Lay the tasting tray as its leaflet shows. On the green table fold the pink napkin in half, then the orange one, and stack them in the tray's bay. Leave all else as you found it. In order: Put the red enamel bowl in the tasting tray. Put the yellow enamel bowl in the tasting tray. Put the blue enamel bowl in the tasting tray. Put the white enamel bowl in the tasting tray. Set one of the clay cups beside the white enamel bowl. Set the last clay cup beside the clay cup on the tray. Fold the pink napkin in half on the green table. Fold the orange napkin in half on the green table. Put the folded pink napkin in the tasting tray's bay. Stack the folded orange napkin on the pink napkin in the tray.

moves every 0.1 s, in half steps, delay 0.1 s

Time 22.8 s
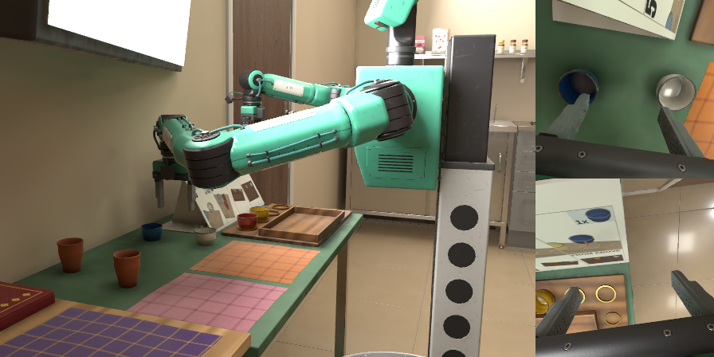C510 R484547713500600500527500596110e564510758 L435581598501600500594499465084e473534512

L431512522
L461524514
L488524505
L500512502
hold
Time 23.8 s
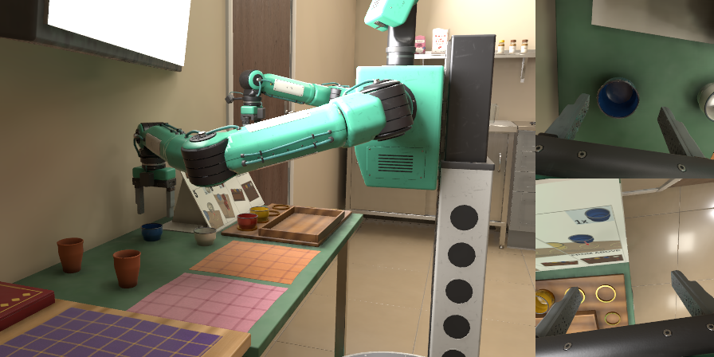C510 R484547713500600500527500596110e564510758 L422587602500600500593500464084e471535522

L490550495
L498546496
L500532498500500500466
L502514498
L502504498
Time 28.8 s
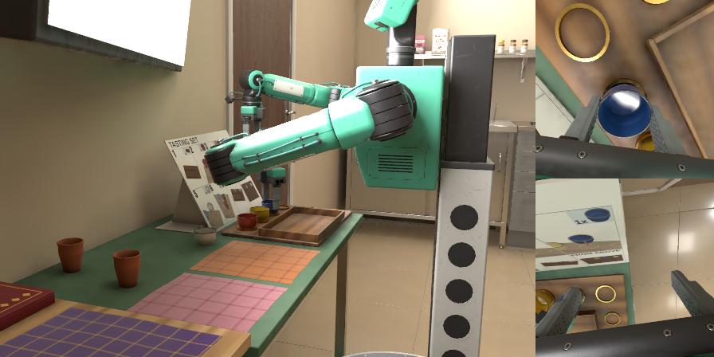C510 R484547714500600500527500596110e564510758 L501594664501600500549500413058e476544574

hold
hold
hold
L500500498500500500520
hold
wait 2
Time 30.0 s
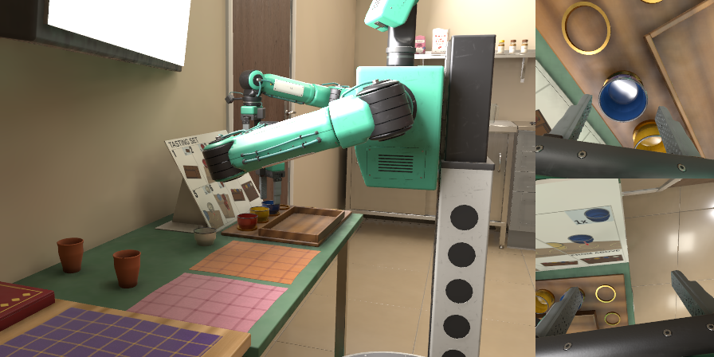C510 R484547714500600500527500596110e564510758 L500587661501600500551499414078e475542573

L453466413500476500500
L446488403500474500503e480492399
L444496400500472500500
L444498400500472500500
L444500398498470500500
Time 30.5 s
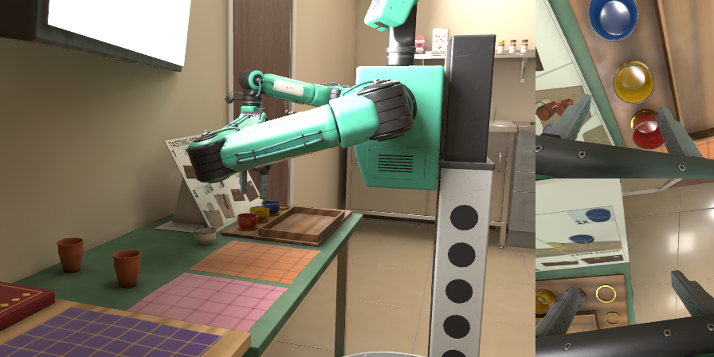C510 R484547713500600500527500596110e564510758 L486580638500600500569500428081e469538550

L442500398498470500500
L444500398500472500500
L444498398500472500503
L444498398500472500500
L444500402500472500500
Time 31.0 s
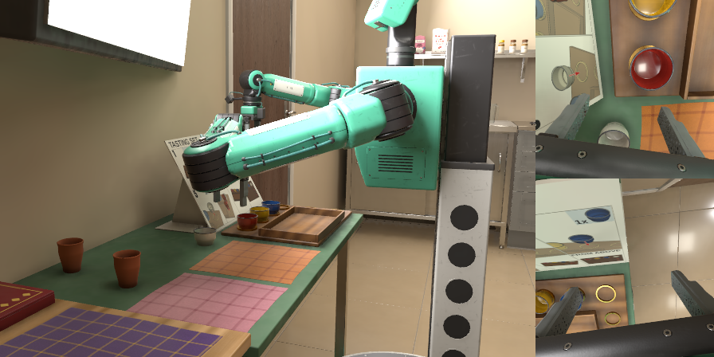C510 R484547713500600500527500596110e564510758 L471580612500600500586500448084e471538522

L446502405500474500500
L460512428498480500500
L478526459498488500500
L491528483
hold
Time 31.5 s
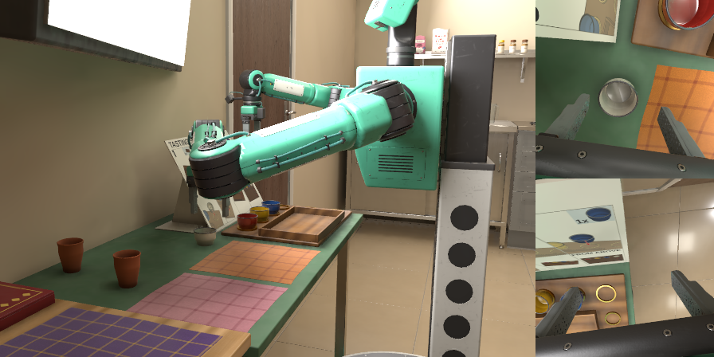C510 R484547713500600500527500596110e564510758 L460584594501600500593499464084e478537503

hold
hold
L498512496
L492526492
L491542489e506510494
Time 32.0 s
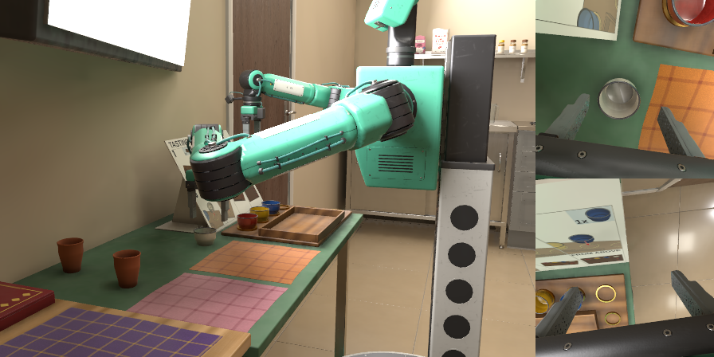C510 R484547713500600500526500596110e564510758 L460587593501600500593499464084e478538502

L492550492
L498546494
L500532496502500500466
L502516498
hold
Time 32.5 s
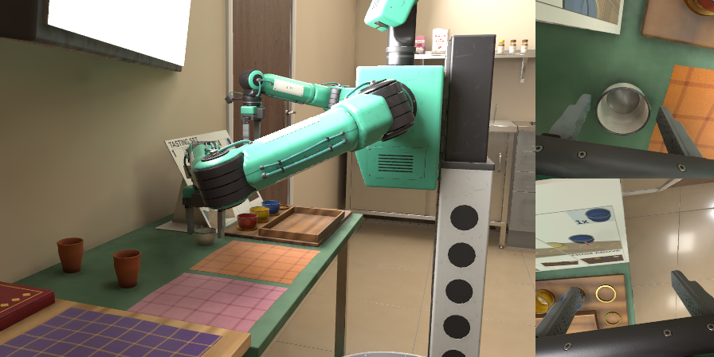C510 R484547713500600500527500596110e564510758 L458598592501600500593499464070e480542501

L502500500
hold
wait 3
L502480500
L504456504
L511430515
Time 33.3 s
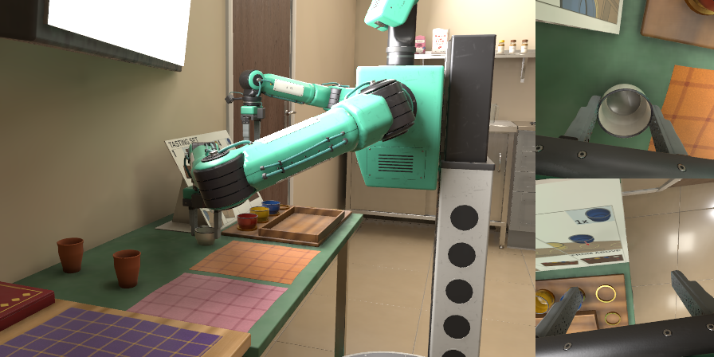C510 R484547713500600500527500596110e564510758 L458597592501600501593499464058e480541501

L520418533
L533430558
L545454581498500500500
L553478593e468502592
L554490595e474506595
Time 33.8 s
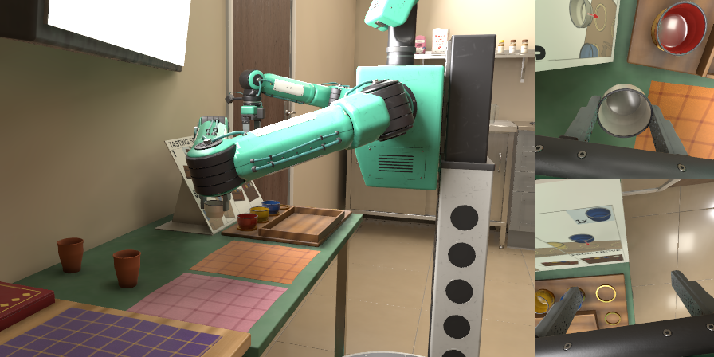C510 R484547713500600500527500596110e564510758 L465580604501600500593500464058e474537512

L556498598e480510599
L556498596e486510601
L556498596e492510602
L554498595e498510602
L554498595e502506602
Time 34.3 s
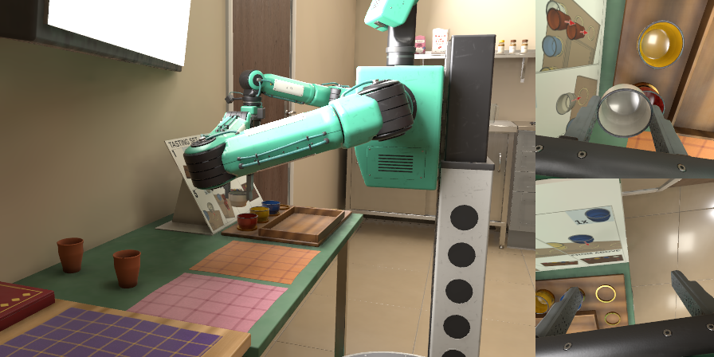C510 R484547714500600500527500596110e564510758 L479579630501600500593499464058e469539539

L554498595
L556498596
L556498596
L556498596
L554498595
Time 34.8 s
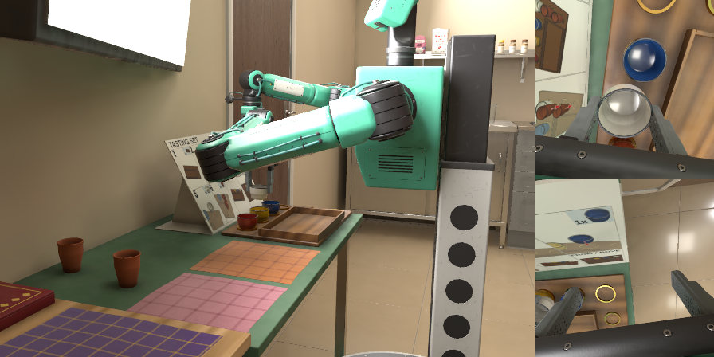C510 R484547714500600500527500596110e564510758 L494580656500600499593499464058e472540567

L554498597
L553502593
L545524579
L536546560
L520550533
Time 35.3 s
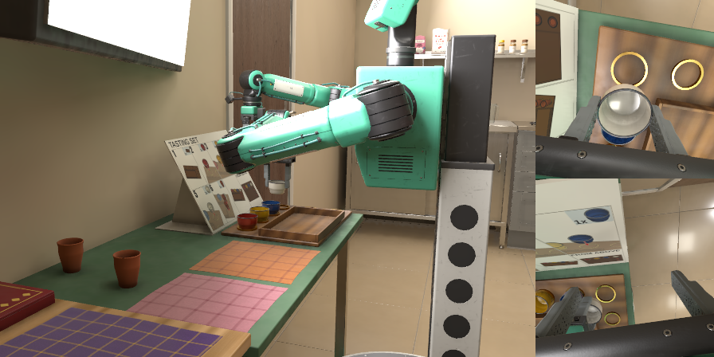C510 R485547714500600500527500596110e564510758 L508582681500600499593499464058e483540592

L507542512
L502524500
hold
L500500496
hold
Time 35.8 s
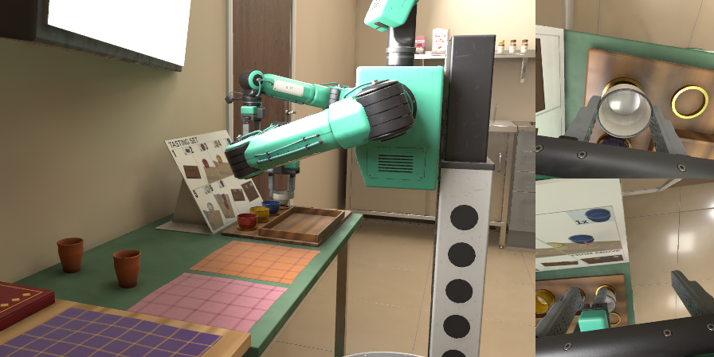C510 R484547713500600500527500596110e564510758 L510591686500600500593500464058e487544596

hold
hold
hold
L500498496
hold
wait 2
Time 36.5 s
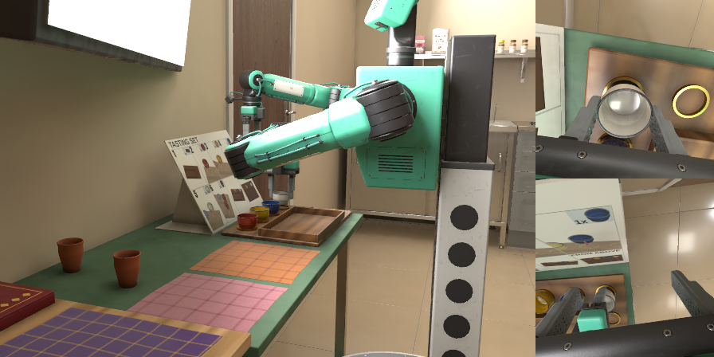C510 R484547714500600500527500596110e564510758 L510591685500600500593500464058e486544595

L500500498
L500504496
L500510496
L500514498
L500512498
L502508498
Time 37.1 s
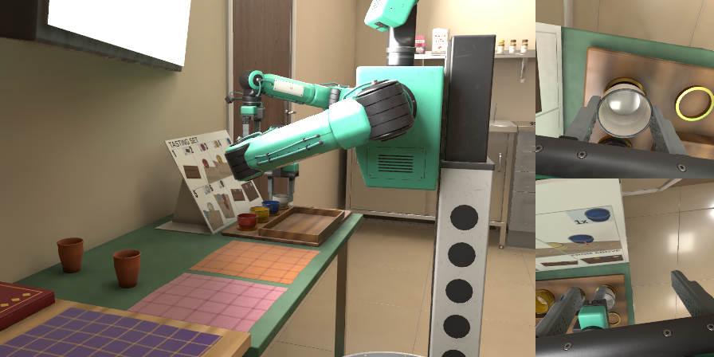C510 R484547714500600500527500596110e564510758 L510594685500600500593500464058e487545595

hold
hold
L500500498500500500520
hold
hold
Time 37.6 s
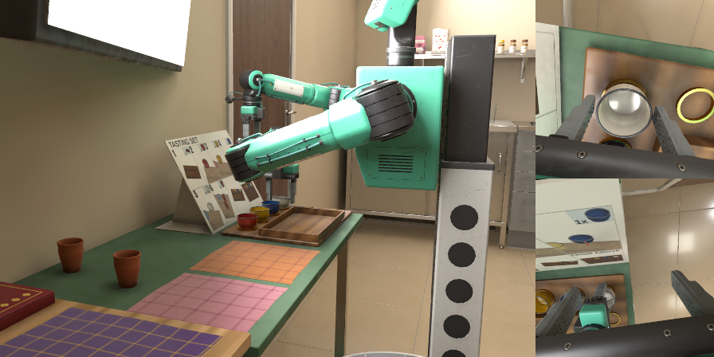C510 R484547714500600500527500596110e564510758 L510595685500600500593499464078e487546595

hold
L502494498e498492502
L502478496
L498458492
L489438475
L479430453
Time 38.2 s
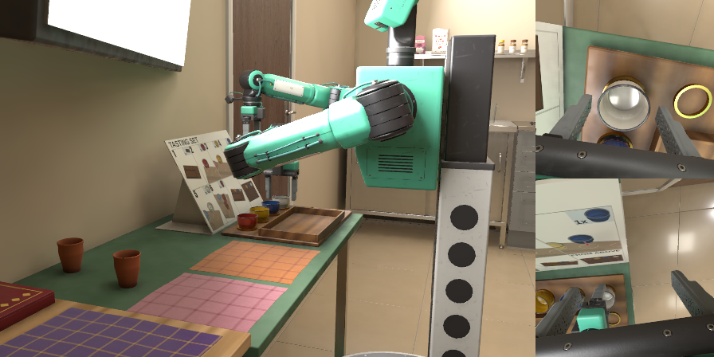C510 R484547714500600500527500596110e564510758 L510591685500600500593500464078e486543595

L466450426
L459476409
L456490401
L454496397
L454498399e470498398
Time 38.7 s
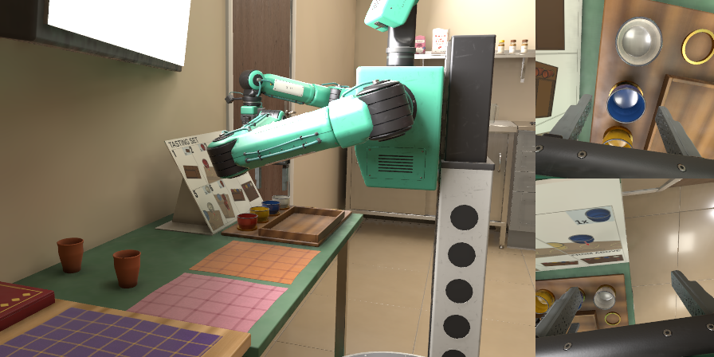C510 R484547713500600500526500596110e564510758 L500580666500600500593500464078e476541577

L454498399
L454496399
L454498399
L456498401
L456496401
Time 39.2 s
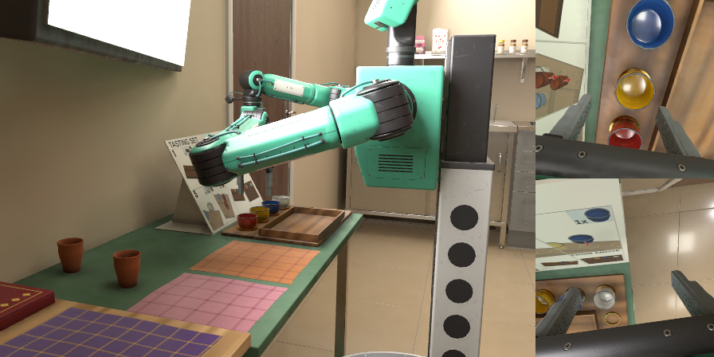C510 R484547713500600500527500596110e564510758 L488580639500600500593500464078e470540549

L454496399
L454498399500500500503
L454498399
L454496399
L454496401
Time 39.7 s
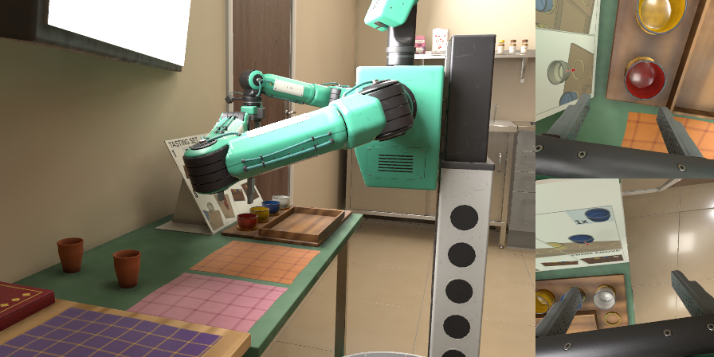C510 R484547714500600500527500596110e564510758 L475579613501600501593500464081e472538521

L454496399e530478408
L454496401
L454496401
L454498401
L454498399
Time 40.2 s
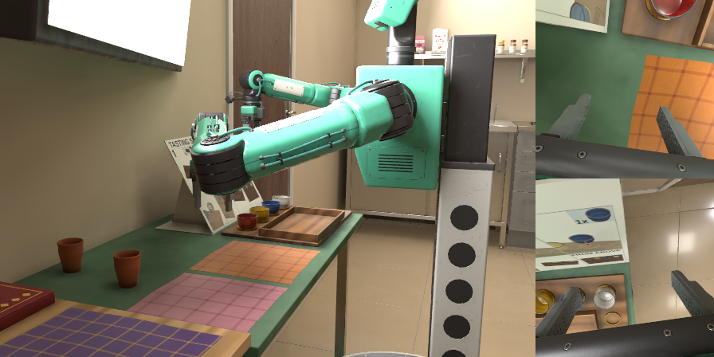C510 R484547713500600500527500596110e564510758 L462578587501600501593499464081e480534496

L454496401
L454496399
L454496401
L454498401
L454498401e537478456
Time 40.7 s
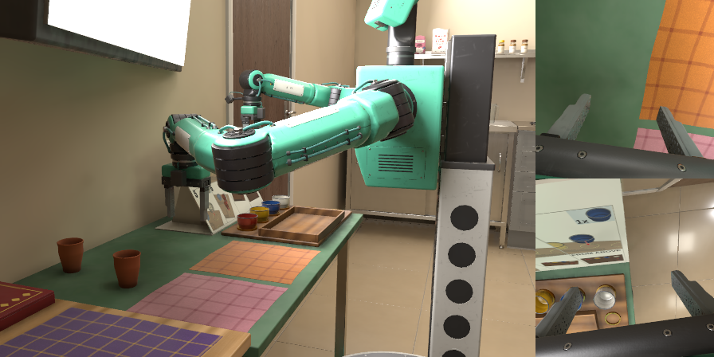C510 R484547713500600500527500596110e564510758 L449578561501600501593499464081e492529478

L456496401500500502500e534478462
L456494403e532484468
L454496403500500502503e528486474
L455498407
L459496411
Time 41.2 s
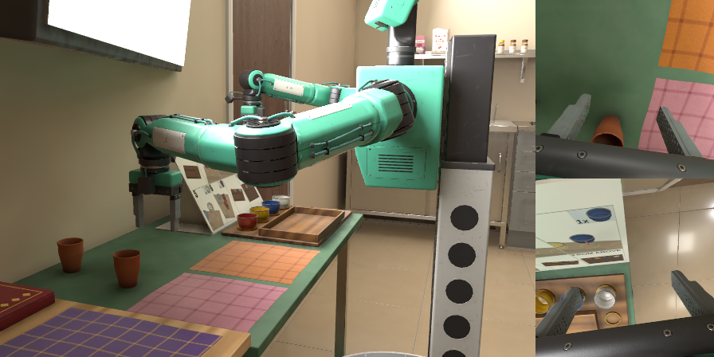C510 R484547713500600500527500596110e564510758 L437578534501600501593500464082e502524467

L470496432
L481498457
L491498479
hold
hold
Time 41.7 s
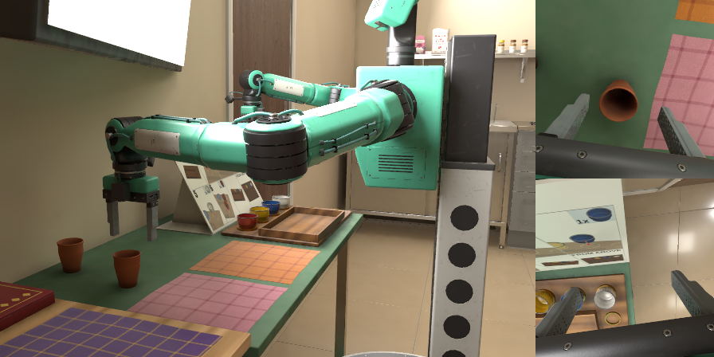C510 R484547713500600500527500596110e564510758 L429577519501600501593500464084e505523464

L502498500
hold
hold
L504498502
L504498504
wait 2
